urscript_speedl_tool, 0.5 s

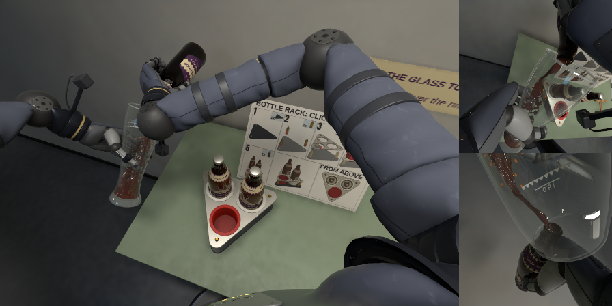R -145 369 504, 43 25 87, -89 -1 45, 61, tips 21 12 125, 20 88 127, 4 88 126, -13 83 121, -27 87 110. L -223 469 316, 72 47 -51, -8 -67 -74, 50, tips 14 -13 124, 21 -77 125, 5 -79 125, -13 -81 121, -27 -82 109. Base. Head -19 54. Camera 1599, 0 81 58, 100 0 0

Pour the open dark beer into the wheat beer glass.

speedl(in_tool([-0.008, 0.002, -0.003, 0.00, -0.06, -0.01]), a=5) # right
rq_move(133) # right
set_thumb([0.000, 0.000, 0.000]) # right
set_index([0.000, 0.000, 0.000]) # right
set_middle([0.000, 0.000, 0.000]) # right
set_ring([0.000, 0.000, 0.000]) # right
set_little([0.000, 0.000, 0.000]) # right
speedl(in_tool([0.000, -0.002, 0.001, 0.01, 0.01, 0.02]), a=5) # left
rq_move(160) # left
set_thumb([0.004, 0.000, 0.001]) # left
set_index([0.000, 0.000, 0.000]) # left
set_middle([0.000, 0.000, 0.000]) # left
set_ring([0.000, 0.000, 0.000]) # left
set_little([0.000, 0.002, 0.000]) # left
set_base([0.000, 0.000, 0.000])
set_head([0.00, 0.00])
